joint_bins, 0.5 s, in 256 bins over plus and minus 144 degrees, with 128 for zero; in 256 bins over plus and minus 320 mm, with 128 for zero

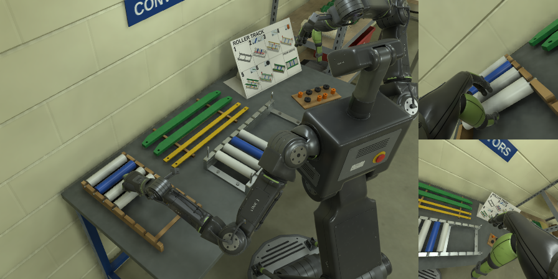R joints 136 18 -67 104 -75 112 -88, 296 -10 522, 0 0 -100, 100 0 0, 96, tips 15 -12 123, 21 106 124, 4 106 125, -13 107 122, -28 104 102. L joints -23 38 42 95 47 -42 -4, 371 635 52, 32 15 -93, -84 -40 -36, 43, tips 15 -18 124, 24 -75 126, 6 -76 125, -10 -40 66, -21 -39 60. Torso joints 473. Base. Camera -532 752 1156, 65 -31 -70, -43 -90 0

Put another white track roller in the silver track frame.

128 128 128 128 128 128 128 255 128 128 128 128 128 128 128 128 128 128 128 128 128 128 128 129 128 126 125 128 130 127 115 128 128 128 128 128 128 128 128 128 128 128 128 128 128 128 128 128 128 128
